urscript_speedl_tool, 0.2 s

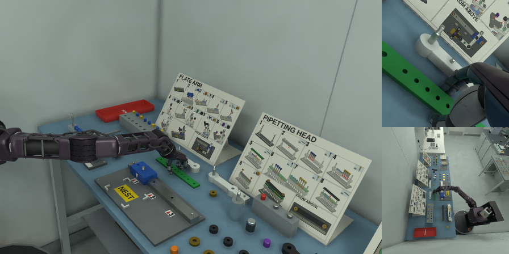R -7 788 1154, 0 100 0, 77 0 64, 36, tips 13 20 104, 20 69 105, 5 68 105, -8 34 51, -18 34 46. Base. Camera 800, 3 45 89, 100 -7 0

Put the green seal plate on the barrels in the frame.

speedl(in_tool([0.001, -0.001, -0.005, 0.00, 0.00, 0.00]), a=5)
rq_move(152)
set_thumb([0.000, 0.000, 0.000])
set_index([0.001, -0.005, 0.000])
set_middle([0.000, 0.000, 0.000])
set_ring([0.000, 0.000, 0.000])
set_little([0.000, 0.000, 0.000])
set_base([0.000, 0.000, 0.00])
